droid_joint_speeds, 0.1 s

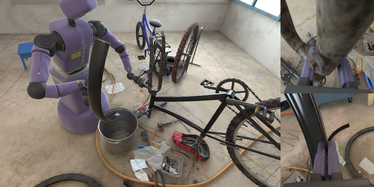R joints 78 46 -88 119 -19 -105 -70, 500 -207 598, 83 -52 -18, -55 -82 -15, 3. L joints 33 47 -56 70 -60 -42 137, 461 336 371, 88 30 -36, 34 -94 5, 30. Torso joints 6. Camera 941 -456 1158, -43 59 -68, 79 61 3

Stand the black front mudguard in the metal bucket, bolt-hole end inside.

[0.00, 0.00, 0.00, 0.00, 0.00, 0.00, 0.00, 0.99, 0.01, 0.05, 0.00, -0.08, -0.13, 0.11, 0.16, 1.00, 0.000]
